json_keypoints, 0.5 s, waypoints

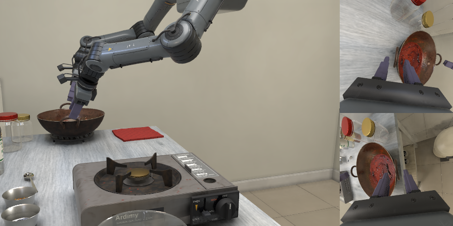R 504 -371 149, 33 45 -83, 5 -89 -46, 39. L 513 -36 149, 34 -46 -82, -9 -88 46, 40. Base. Camera 580 1257 403, -32 -93 -20, -95 32 1
{"right": {"points": [463.6, -424.6, 248.8, 502.3, -344.7, 162.8, 505.2, -397.0, 135.7]}, "left": {"points": [472.5, 19.4, 247.1, 510.1, -62.5, 162.5, 515.7, -9.9, 135.0]}, "base": [0.0, 0.0, 0.000]}

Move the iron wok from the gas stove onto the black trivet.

{"right": {"points": [444.4, -450.7, 330.1, 482.8, -370.5, 244.4, 485.6, -422.7, 217.0]}, "left": {"points": [452.3, 46.5, 326.7, 489.5, -35.4, 241.9, 495.1, 17.2, 214.5]}, "base": [0.0, 0.2, 0.000]}
